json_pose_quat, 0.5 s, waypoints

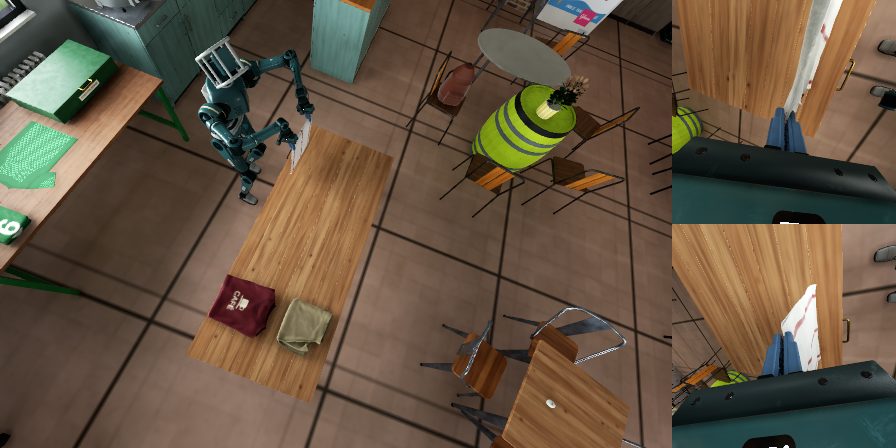R 543 -135 1138, 34 0 -94, -94 1 -34, 3. L 546 133 1136, 33 0 -94, -94 0 -33, 2. Base. Camera 977 -1158 2724, 1 37 -93, 93 35 15
{"right": {"position": [0.543, -0.135, 1.138], "rotation": [0.123, -0.694, 0.700, -0.120], "gripper": 0.003}, "left": {"position": [0.546, 0.133, 1.136], "rotation": [0.117, -0.698, 0.697, -0.118], "gripper": 0.002}, "base": [0.000, 0.000, 0.000]}

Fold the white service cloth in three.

{"right": {"position": [0.543, -0.136, 1.138], "rotation": [0.122, -0.693, 0.700, -0.121], "gripper": 0.000}, "left": {"rotation": [0.118, -0.698, 0.697, -0.117], "gripper": 0.001}, "base": [-0.081, 0.051, 0.000]}
